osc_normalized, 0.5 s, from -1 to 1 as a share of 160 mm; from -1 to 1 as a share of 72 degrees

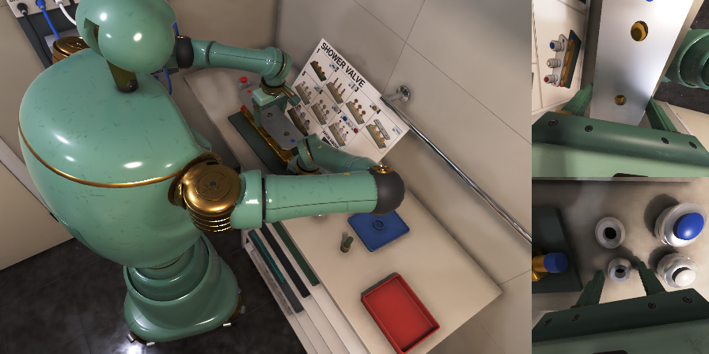R 408 -214 816, 0 0 -100, -1 -100 0, 58. L 477 7 924, 0 0 -100, -98 18 0, 84. Base. Camera -110 -510 1762, 42 36 -84, 71 -70 6

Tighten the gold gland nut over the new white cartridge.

[0.000, 0.000, 0.000, 0.000, 0.000, 0.000, -0.05, 0.000, 0.006, -0.035, 0.000, 0.000, 0.000, -0.33, 0.000, 0.000, 0.000]
